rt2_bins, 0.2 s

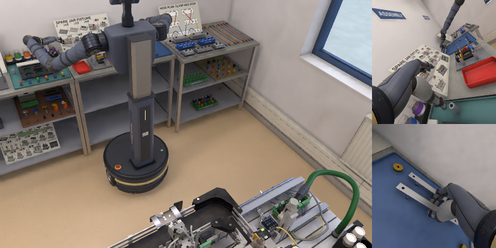R 709 -351 25, 0 0 -100, 100 -1 0, 17, tips 15 31 124, 24 62 126, 6 62 126, -10 41 66, -22 39 59. L 581 328 143, 15 -48 -86, -25 83 -50, 96, tips 15 12 123, 21 -106 124, 4 -106 125, -13 -107 122, -28 -104 102. Base. Camera -1597 701 1247, 61 -45 -65, -53 -84 8

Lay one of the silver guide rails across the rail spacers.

0 128 128 128 128 128 128 253 128 128 127 128 129 127 128 129 128 128 128 128 128 128 128 128 128 128 128 128 128 0 128 128 128 128 128 128 128 128 128 128 128 128 128 128 128 128 128 128
